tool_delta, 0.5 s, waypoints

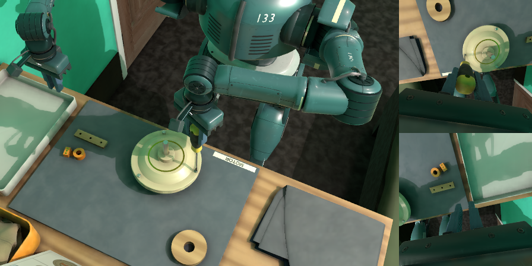R -351 919 750, 0 100 0, -90 0 43, 15. L 26 862 565, -1 100 -1, -68 1 73, 31. Base. Camera 1104, 3 83 55, 100 -4 0

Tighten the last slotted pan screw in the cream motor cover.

L500500504500499503469
